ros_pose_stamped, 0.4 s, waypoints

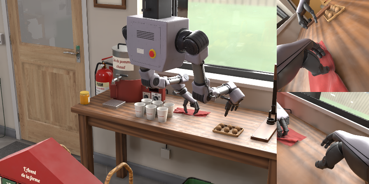R 583 -67 866, 4 35 -94, 87 45 20, 58, tips 15 10 125, 24 83 125, 5 83 125, -14 83 121, -36 84 109. L 512 169 815, 2 0 -100, -38 92 0, 40, tips 15 -19 124, 23 -74 125, 5 -74 125, -11 -40 66, -27 -38 60. Base. Camera -1570 -1486 1850, 66 68 -32, 72 -70 -1
right_pose: {position: {x: 0.5828, y: -0.0670, z: 0.8663}, orientation: {x: -0.500, y: -0.848, z: -0.162, w: 0.071}}
right_gripper: {position: 0.0580}
right_thumb: {thumb_x: 0.0146, thumb_y: 0.0102, thumb_z: 0.1247}
right_index: {index_x: 0.0238, index_y: 0.0830, index_z: 0.1253}
right_middle: {middle_x: 0.0050, middle_y: 0.0834, middle_z: 0.1249}
right_ring: {ring_x: -0.0140, ring_y: 0.0833, ring_z: 0.1215}
right_little: {little_x: -0.0357, little_y: 0.0836, little_z: 0.1092}
left_pose: {position: {x: 0.5116, y: 0.1695, z: 0.8147}, orientation: {x: -0.195, y: 0.981, z: 0.000, w: 0.010}}
left_gripper: {position: 0.0395}
left_thumb: {thumb_x: 0.0151, thumb_y: -0.0194, thumb_z: 0.1242}
left_index: {index_x: 0.0229, index_y: -0.0740, index_z: 0.1249}
left_middle: {middle_x: 0.0050, middle_y: -0.0738, middle_z: 0.1249}
left_ring: {ring_x: -0.0113, ring_y: -0.0397, ring_z: 0.0656}
left_little: {little_x: -0.0271, little_y: -0.0379, little_z: 0.0596}
base: {forward: 0.0000, left: 0.0000, turn_left: 0.000}

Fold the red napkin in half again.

right_pose: {position: {x: 0.5821, y: -0.0671, z: 0.8660}, orientation: {x: -0.500, y: -0.848, z: -0.162, w: 0.071}}
right_gripper: {position: 0.0575}
right_thumb: {thumb_x: 0.0146, thumb_y: 0.0105, thumb_z: 0.1247}
right_index: {index_x: 0.0238, index_y: 0.0828, index_z: 0.1253}
right_middle: {middle_x: 0.0050, middle_y: 0.0834, middle_z: 0.1250}
right_ring: {ring_x: -0.0141, ring_y: 0.0831, ring_z: 0.1215}
right_little: {little_x: -0.0363, little_y: 0.0845, little_z: 0.1092}
left_pose: {position: {x: 0.5075, y: 0.1745, z: 0.8109}, orientation: {x: -0.195, y: 0.981, z: 0.000, w: 0.008}}
left_gripper: {position: 0.0000}
left_thumb: {thumb_x: 0.0191, thumb_y: -0.0587, thumb_z: 0.1108}
left_index: {index_x: 0.0215, index_y: -0.0529, index_z: 0.1200}
left_middle: {middle_x: 0.0050, middle_y: -0.0534, middle_z: 0.1182}
left_ring: {ring_x: -0.0114, ring_y: -0.0403, ring_z: 0.0609}
left_little: {little_x: -0.0271, little_y: -0.0379, little_z: 0.0562}
base: {forward: 0.0000, left: 0.0001, turn_left: 0.000}
